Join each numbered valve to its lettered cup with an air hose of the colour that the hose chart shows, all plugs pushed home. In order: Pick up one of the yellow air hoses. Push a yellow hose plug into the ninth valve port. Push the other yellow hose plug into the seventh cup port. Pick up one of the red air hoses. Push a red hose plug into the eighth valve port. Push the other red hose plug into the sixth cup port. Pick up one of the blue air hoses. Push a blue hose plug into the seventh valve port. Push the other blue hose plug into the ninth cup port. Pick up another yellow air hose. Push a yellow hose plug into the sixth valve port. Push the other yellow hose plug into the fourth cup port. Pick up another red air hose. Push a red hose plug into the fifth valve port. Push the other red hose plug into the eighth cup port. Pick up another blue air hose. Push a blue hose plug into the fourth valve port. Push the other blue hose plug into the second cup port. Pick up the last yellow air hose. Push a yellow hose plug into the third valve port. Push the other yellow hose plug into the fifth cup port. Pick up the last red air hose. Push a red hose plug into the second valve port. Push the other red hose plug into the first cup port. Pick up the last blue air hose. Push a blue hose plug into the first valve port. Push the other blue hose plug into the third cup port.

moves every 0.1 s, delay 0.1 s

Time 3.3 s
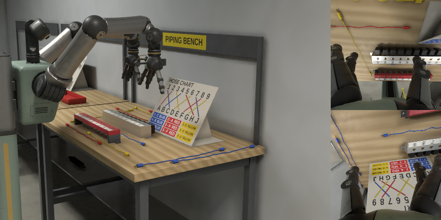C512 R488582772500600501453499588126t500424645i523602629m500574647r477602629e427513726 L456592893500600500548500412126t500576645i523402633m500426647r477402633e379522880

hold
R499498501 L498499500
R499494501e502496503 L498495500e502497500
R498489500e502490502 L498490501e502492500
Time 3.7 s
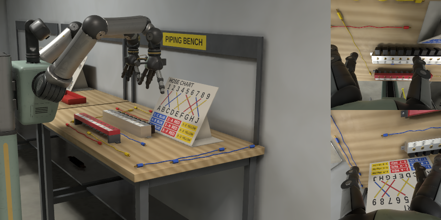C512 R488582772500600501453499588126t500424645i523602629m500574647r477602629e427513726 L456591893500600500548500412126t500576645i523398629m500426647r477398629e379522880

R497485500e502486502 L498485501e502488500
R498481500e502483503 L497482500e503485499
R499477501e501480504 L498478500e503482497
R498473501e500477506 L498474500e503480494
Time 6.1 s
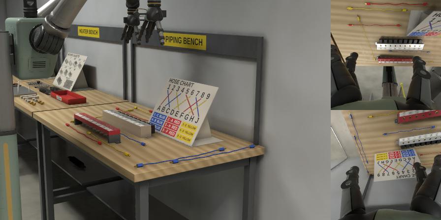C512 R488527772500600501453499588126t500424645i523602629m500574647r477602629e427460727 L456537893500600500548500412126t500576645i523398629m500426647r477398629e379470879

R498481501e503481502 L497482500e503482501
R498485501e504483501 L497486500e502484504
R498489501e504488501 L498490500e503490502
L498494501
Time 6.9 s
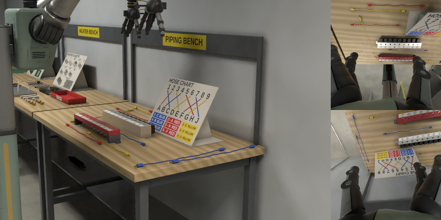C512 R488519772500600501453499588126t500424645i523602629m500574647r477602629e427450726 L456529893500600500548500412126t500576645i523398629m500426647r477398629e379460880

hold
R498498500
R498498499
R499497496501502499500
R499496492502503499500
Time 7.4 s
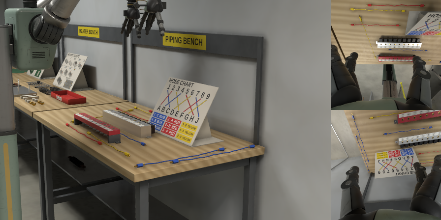C512 R488519771500600501453499588126t500424645i523602629m500574647r477602629e427450726 L456529893500600500548500412126t500576645i523398629m500426647r477398629e379459880

R498495488503503499500
R498494486503504499500e495500490
R498493483504506499500e493500488
R498493481504506499500e493502484
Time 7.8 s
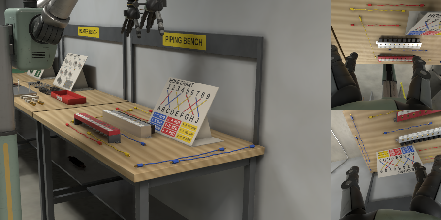C512 R488517766502600506458496591126t500424645i523602629m500574647r477602629e425451720 L456529893500600500548500412126t500576645i523398629m500426647r477398629e379459880

R497494479505506499500e493505480
R497495478507507499500e491506477
R496496477508508500500e490508475
R495498476508508500500e490511474
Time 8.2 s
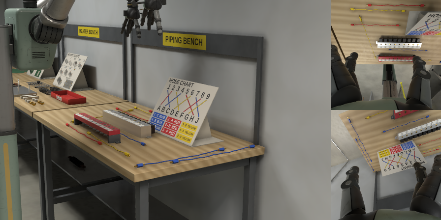C512 R488515756504599515468487594126t500424645i523602629m500574647r477602629e420453710 L456529893500600500548500412126t500576645i523398629m500426647r477398629e379460880

R494500476509508500500e490514472
R493502478510508501500e490517471
R492504481510508501500e491519472
R492507484511507502500e491524471
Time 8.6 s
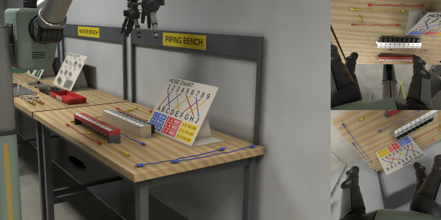C512 R486516746505596529480473594126t500424645i523602629m500574647r477602629e415459696 L456529893500600500548500412126t500576645i523398629m500426647r477398629e379459880

R492509488512506502500e493527472
R492512492513505503500e494531473
R491513498514504504500e496533476
R491514504514503504500e499537478
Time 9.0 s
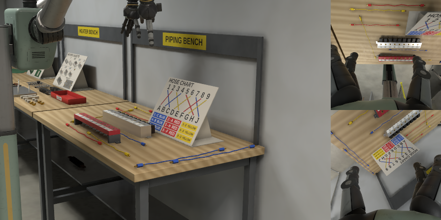C512 R483521742505589546489455588126t500424645i523602629m500574647r477602629e411471683 L456529893500600500548500412126t500576645i523398629m500426647r477398629e379459880

R491514511514501504500e503539482
R491515517514499504500e506541486
R492515523514497504500e510542490
R492516528514495504500e515543495
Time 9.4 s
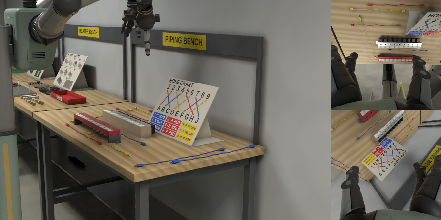C512 R480527748500577564493436576126t500424645i523602629m500574647r477602629e411489674 L456529893500600500548500412126t500576645i523398629m500426647r477398629e379460880

R494518533513493503500e519544499
R495521539512490502500e525542507
R495525544511487500500e528543513
R495528548510486498500e532542519
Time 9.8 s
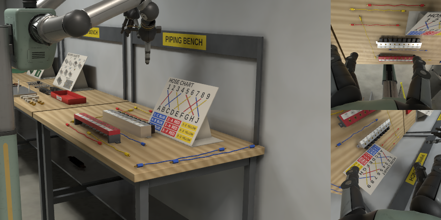C512 R478536764488563577487422562126t500424645i523602629m500574647r477602629e419508674 L456529893500600500548500412126t500576645i523398629m500426647r477398629e379460880

R493528554508483496500e534534527
R490528559506481494500e539528534
R487526562505480492500e540523539
R483524563503479492500e537515544
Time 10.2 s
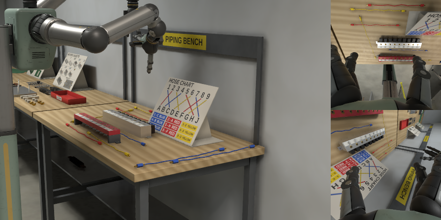C512 R474550791469555577464418544126t500424645i523602629m500574647r477602629e438525689 L456529893500600501548500412126t500576645i523398629m500426647r477398629e379460880

R480521559502480490500e535506543
R477518556501479489500e531498545
R476517552499479488500e529492548
R476516547498480486500e527488548
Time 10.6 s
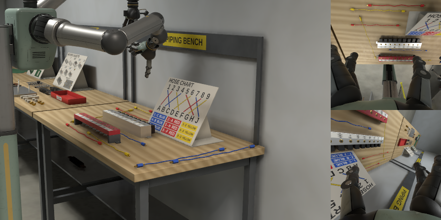C512 R467558813455559567443423529126t500424645i523602629m500574647r477602629e449526704 L456529893500600500548500412126t500576645i523398629m500426647r477398629e379459881

R476515541497480485500e522484547
R478515536496480485500e518480548
R482515530495481485500e514476547
R485514524494481484500e510471546
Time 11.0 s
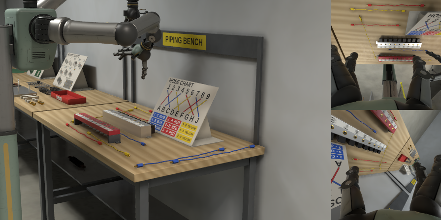C512 R458566830452572549421440512126t500424645i523602629m500574647r477602629e458519724 L456529893500600500548500412126t500576645i523398629m500426647r477398629e379460880

R488513518493482484500e506469544
R493512513493484484500e503471538
R498510509493485484500e499470538
R502508506493486484500e497471534
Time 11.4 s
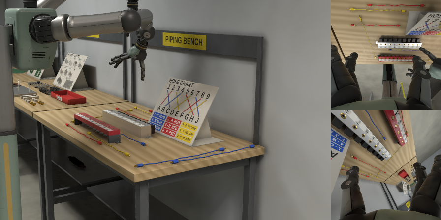C512 R454572837460587529408460494126t500424645i523602629m500574647r477602629e461506742 L456529893500600500548500412126t500576645i523398629m500426647r477398629e379460880

R505506503493487485500e495474532
R507504501493489486500e493475529
R509502499493490487500e492476526
R511500498494491488500e491477524
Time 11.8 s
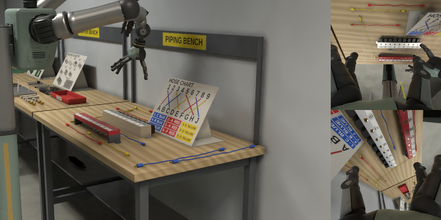C512 R458575837477596513404480479126t500424645i523602629m500574647r477602629e459494754 L456529893500600500548500412126t500576645i523398629m500426647r477398629e379460880

R511499497494492489500e491480520
R510498496495493490500e492485518
R509497497496495492500e493488515
R508497497496496493500e494490513
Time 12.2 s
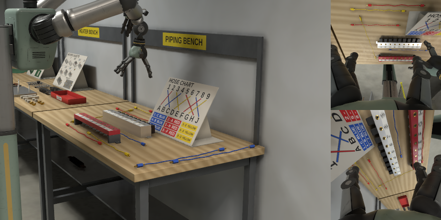C512 R464575836491600503405492469126t500424645i523602629m500574647r477602629e456485762 L456529893500600500548500412126t500576645i523398629m500426647r477398629e379460880

R506498497497497495500e495492511
R503498498498498497500
R501498499499499498500
hold
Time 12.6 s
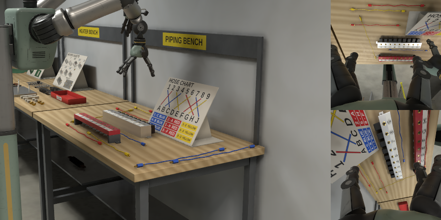C512 R467574835497600499406497465126t500424645i523602629m500574647r477602629e454482765 L456529893500600500548500412126t500576645i523398629m500426647r477398629e379459880

hold
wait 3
R497499499
hold
hold
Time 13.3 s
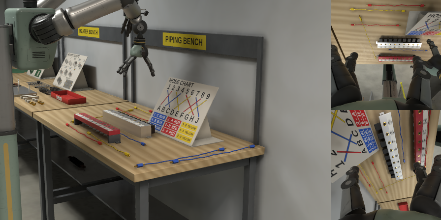C512 R466574835497600499406497465126t500424645i523602629m500574647r477602629e453481765 L456529893500600500548500412126t500576645i523398629m500426647r477398629e379459880

R501499502t500501500 L496502499499498500500t500499500m500501500
R504500505t500504500m500496500 L493504500497496500500t500496500m500504500e498501506
R507501509t500507500m500493500 L489507501495493501500t500493500m500508500e493500512
R508502511t500509500m500490500 L485510501493489501500t500491500m500509500e490501519
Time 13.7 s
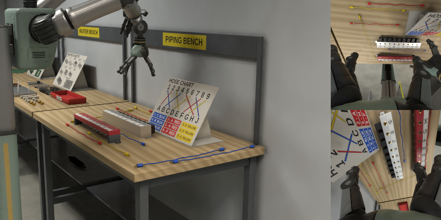C512 R467574836497600499406497465126t500426645i523602629m500573647r477602629e453482767 L455530893500600498550499414126t500574645i523398629m500428647r477398629e378459882

R506501509t500510500m500490500 L481513502492486501500t500490500m500510500e488503527
R504501507t500509500m500490500 L479515502490485502500t500491500m500510500e485509533
Rt500508499m500490499 L478515501490484502500t500492500m500511500
Rt500506499m500489499 L478516500490484502500t500494500m500511500
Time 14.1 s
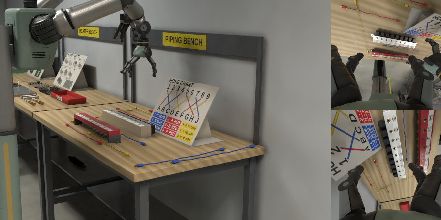C512 R471575840497600499406497465105t500437646i523602629m500560647r477602629e452483771 L448535894499599486566490426105t500563646i523398629m500440647r477398629e371460894

R499499499t500506500m500489500 L479515500490484502500t500494499m500511499
Rt500507500m500489498 L480515500489484502500t500493499m500511500
Rt500508500m500489493 L479516500489484502500t500492499m500511500
Rt500509500m500489489 L479516501490484502500t500492499m500511500
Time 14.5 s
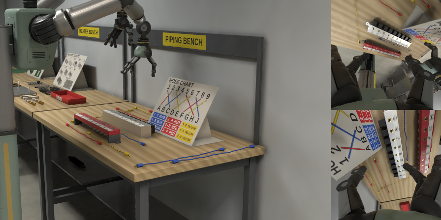C512 R471575840497600499406497465084t500444645i523602629m500546646r477602629e452483772 L440542894502596471583482447084t500555645i523398629m500454646r477398629e361468911

Rt500509498m500490487 L479516501490484502500t500491500m500512500
Rt500509495m500490491 L479516500490484502500t500491500m500512500
Rt500509492m500490495 L479516500489484502500t500491500m500512500
Rt500509489m500490498 L479515500489484502500t500491500m500510500
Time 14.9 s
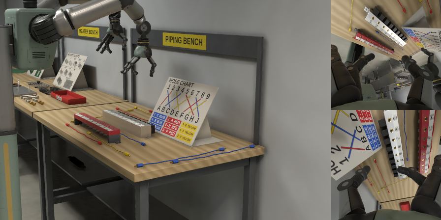C512 R471575840497600499406497465056t500456643i523602629m500530632r477602629e452483771 L430551894509589456594479475058t500545645i523398629m500469647r477398629e345482929

Rt500509488m500494500 L479516499490484502500t500490500m500505500
Rt500509491m500495500 L480516499490485502500t500489500m500504500
Rt500508495m500497500 L480516499490484502500t500488500m500502500
Rt500507499 L479516500490484502500t500488500
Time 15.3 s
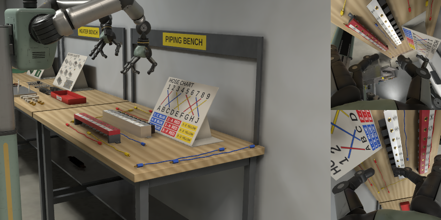C512 R471575841497600499406497465038t500467630i523602629m500522631r477602629e452483772 L422557894517583447598479498042t500536645i523398629m500477647r477398629e333492935

Rt500506501 L479515499489484502500t500495499i500501501m500510497r500501501
Rt500507501 L479516499489484502500t500499500i500499500m500501500r500499500
Rt500505499i500499501m500495498r500499501 L480516499490484502500t500498500m500498500
Rt500501500i500501500m500499500r500501500 L480516499490484502500t500495499i500501501m500504499r500501501
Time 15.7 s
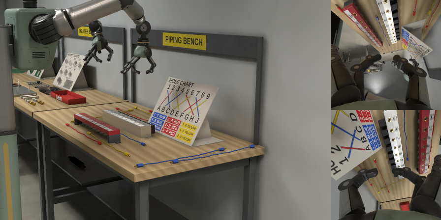C512 R471575841497600499406497465028t500475629i523602629m500520631r477602629e452483772 L414564894528575440595485526027t500527645i523398629m500483645r477398629e316504939

Rt500502500m500501500 L479516499490484502500t500486496i500504503m500518493r500504503
Rt500504498i500498502m500494497r500498502 L479516498490485502500t500499500i500499499m500497501r500499499
Rt500502500i500499500m500501501r500499500 L482514498491486501500t500502501
Ri500500499m500502501r500500499 L485512498492488501500
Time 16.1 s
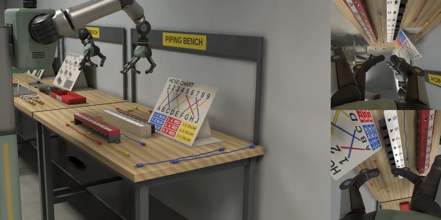C512 R471575841497600499406497465023t500478629i523602629m500518630r477602629e452483772 L405572894541566437587493550012t500519643i523401633m500490643r477401633e299513937

Ri500502499r500502499 L489508498495492501500m500495501
L493505499497495501500
hold
L499500499500499500500
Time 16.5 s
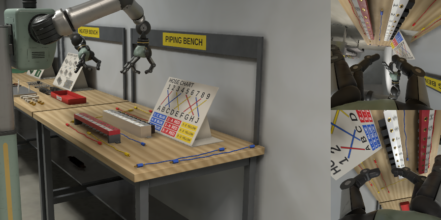C512 R471575840497600499406497465023t500479629i523603629m500520630r477603629e452483772 L400576894549562438579500561028t500523645i523399630m500478647r477399630e289516935

hold
L499499498
hold
hold
R500499497 L499498498
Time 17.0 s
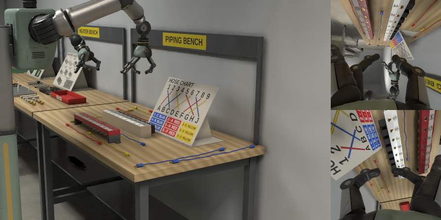C512 R471575841497600499406497465023t500479629i523603629m500520630r477603629e452483772 L400576894549562438578500562028t500524645i523399630m500478647r477399630e289516934

L499498497
hold
R500499498
hold
hold
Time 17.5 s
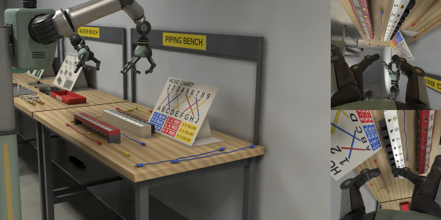C512 R471575840497600499406497465023t500479629i523603629m500520630r477603629e452483771 L400576894549562438578500562028t500524645i523399630m500478647r477399630e288516934

B502502503
B508509511
B517519521
L500501504499500500500 B526529532
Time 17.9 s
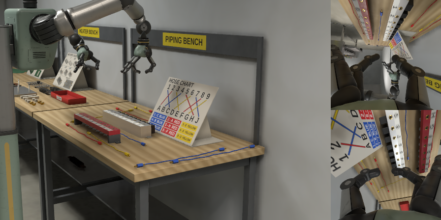C512 R471575845497600500407498463023t500479629i523603629m500520630r477603629e453483775 L398575897551562440577499564028t500524645i523399630m500478647r477399630e287516936

B532537541
B537543548
B539546551
B540547553
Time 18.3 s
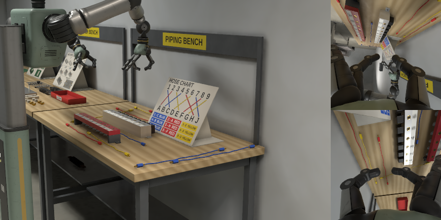C512 R466576893497600498414497450023t500479629i523603629m500520630r477603629e459483821 L387576933559561447566500575028t500524645i523399630m500478647r477399630e270516953

B538545551
B535541547
B531535540
B524527531
